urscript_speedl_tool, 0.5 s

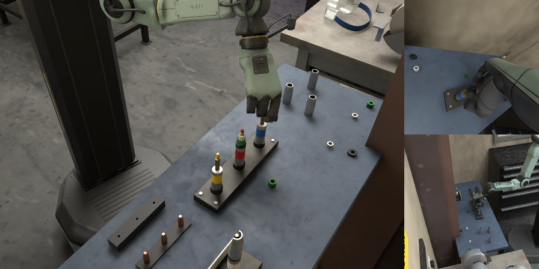R 147 636 721, 1 100 8, 14 8 -99, 7, tips 23 37 128, 24 73 129, 8 54 76, -14 51 67. Base. Camera 767, 0 70 71, 100 0 0

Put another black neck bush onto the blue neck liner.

speedl(in_tool([0.002, 0.001, 0.013, 0.00, 0.00, 0.00]), a=5)
rq_move(255)
set_thumb([0.000, 0.000, 0.000])
set_index([0.000, 0.000, 0.000])
set_middle([0.000, 0.000, 0.000])
set_ring([0.000, 0.000, 0.000])
set_base([0.000, 0.000, 0.000])
